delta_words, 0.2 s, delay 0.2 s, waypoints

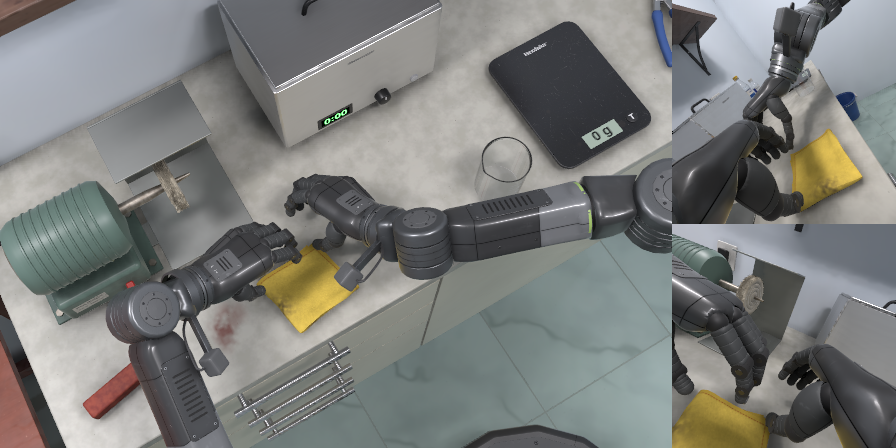R -85 1061 392, -45 89 2, -55 -30 78, 46, tips 15 17 125, 21 77 126, 4 78 125, -12 78 122, -27 80 110. L -128 1050 318, 30 94 19, -69 35 -63, 54, tips 15 -13 124, 21 -82 126, 4 -82 126, -13 -81 122, -27 -82 109. Camera 1103, -4 94 35, 100 4 0

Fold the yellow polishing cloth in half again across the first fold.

R right 8 down 8 away 8 tipnear 1 cw 12 tipleft 4 open 1t500500500i500500500m500500500r500500500l500500500 L right 10 down 18 away 8 tipaway 2 cw 1 close 8t500497500i500503500m500504500r500505500l500504500
